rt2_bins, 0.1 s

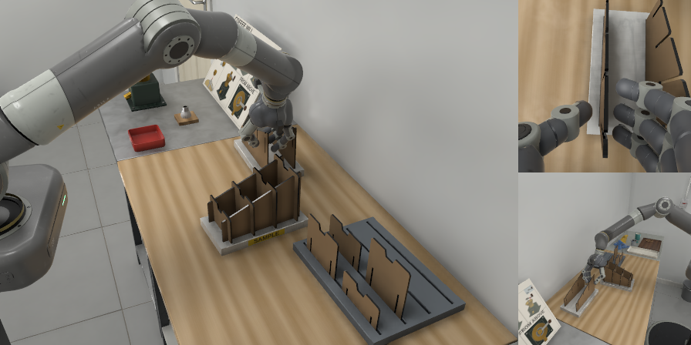R 627 458 122, -7 45 -89, 98 20 3, 23, tips 0 -26 174, 30 21 176, 0 20 176, -30 21 177. Camera 415 -767 825, 13 83 -55, 99 -16 -1

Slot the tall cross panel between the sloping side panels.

0 128 128 128 128 128 128 214 128 128 128 128 128 128 128 128 128 128 128 128
